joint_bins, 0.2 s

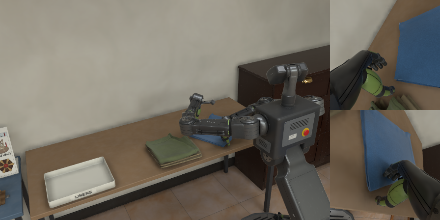R joints 73 -8 -97 83 45 -104 98, 419 86 23, -13 -24 -96, 97 -21 -8, 58, tips 15 10 124, 20 81 126, 4 85 126, -13 85 122, -27 87 109. L joints 81 48 -79 92 67 -61 19, 589 214 152, 4 9 -100, -90 45 0, 60, tips 15 -9 125, 21 -84 125, 4 -84 126, -12 -84 121, -28 -87 109. Torso joints 382. Base. Camera -1015 1116 1166, 82 -35 -45, -42 -91 -6

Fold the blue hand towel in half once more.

128 128 128 127 128 128 128 159 128 128 128 128 129 128 128 128 128 128 128 128 128 128 128 128 128 128 127 128 128 128 161 128 128 128 128 128 128 128 128 128 128 128 128 128 128 128 128 128 128 128
